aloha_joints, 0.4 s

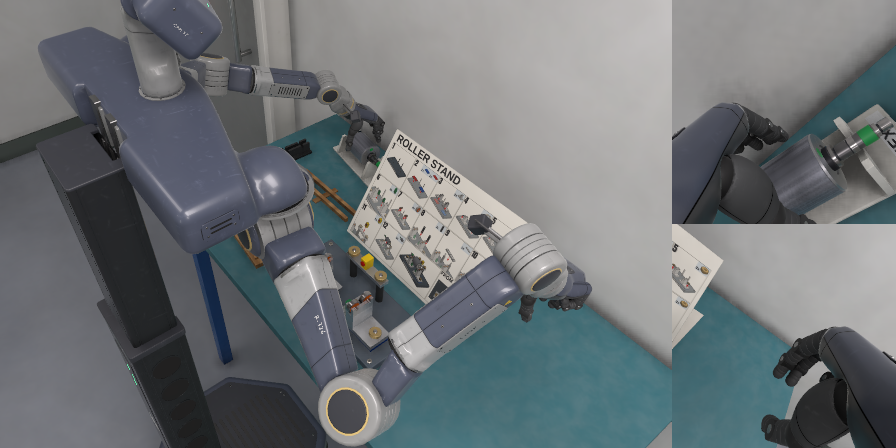R joints 97 70 -49 95 78 -94 -14, 370 -519 369, 0 0 -100, 100 0 0, 37, tips 15 21 124, 24 73 125, 6 73 125, -10 40 66, -22 39 60. L joints 38 65 -94 52 62 -36 16, 663 261 78, 0 0 -100, -99 14 0, 85, tips 15 5 124, 21 -93 128, 4 -99 125, -12 -99 122, -28 -99 105. Torso joints 734. Base. Camera -227 -776 1130, 42 56 -71, 80 -61 0
[0.671, 1.143, -1.640, 0.913, 1.087, -0.633, 0.276, 0.89, 0.015, 0.005, 0.124, 0.021, -0.093, 0.128, 0.004, -0.099, 0.125, -0.012, -0.099, 0.122, -0.028, -0.099, 0.105, 1.686, 1.215, -0.855, 1.655, 1.364, -1.643, -0.236, 0.39, 0.015, 0.021, 0.124, 0.024, 0.073, 0.125, 0.006, 0.073, 0.125, -0.010, 0.040, 0.066, -0.022, 0.039, 0.060, 0.734, 0.000, 0.000, 0.000]

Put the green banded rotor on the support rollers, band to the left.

[0.634, 1.099, -1.658, 0.826, 1.104, -0.560, 0.241, 0.89, 0.015, 0.005, 0.124, 0.021, -0.097, 0.126, 0.004, -0.099, 0.125, -0.012, -0.100, 0.122, -0.028, -0.099, 0.106, 1.686, 1.215, -0.855, 1.656, 1.364, -1.644, -0.236, 0.39, 0.015, 0.021, 0.124, 0.024, 0.073, 0.125, 0.007, 0.072, 0.125, -0.010, 0.041, 0.066, -0.021, 0.039, 0.060, 0.734, 0.000, 0.000, 0.000]
